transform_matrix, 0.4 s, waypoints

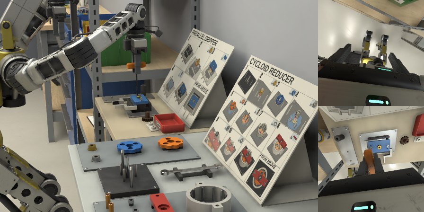R 444 -308 143, 0 0 -100, -3 -100 0, 17. L 255 114 224, 0 0 -100, 0 -100 0, 110. Base. Camera -194 -2085 584, 36 89 -29, 92 -38 -1
right matrix: 0.999 -0.032 -0.001 0.444 -0.032 -0.999 0.004 -0.308 -0.001 -0.004 -1.000 0.143; gripper: 0.017
left matrix: 1.000 0.000 0.000 0.255 0.000 -1.000 0.000 0.114 0.000 0.000 -1.000 0.224; gripper: 0.110
base: 0.000 0.000 0.000

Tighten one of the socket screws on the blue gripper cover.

right matrix: 0.998 0.065 -0.001 0.445 0.065 -0.998 0.004 -0.308 -0.001 -0.004 -1.000 0.142; gripper: 0.000
